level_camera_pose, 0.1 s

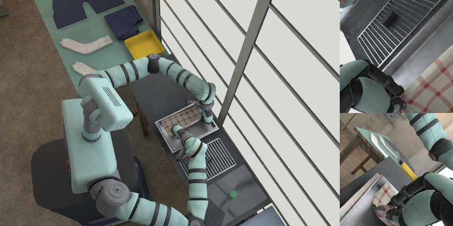R 16 1260 505, -16 94 29, -46 -33 82, 0, tips 12 38 102, 18 46 105, 3 47 103. L 148 1260 576, -16 94 29, -46 -33 82, 0, tips 9 -36 103, 18 -40 105, 2 -46 105. Base. Camera 1308, 0 90 43, 100 1 0
R504815376484594529454467582000t500500500i500500500m500500500 L537815394484594529454467582000t500500500i500500500m500500500 B500500500

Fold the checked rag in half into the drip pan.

R505817375483594529454466582000t504524487i499480490m501494497 L538816392483594529454466582000t507474486i497519489m502508496
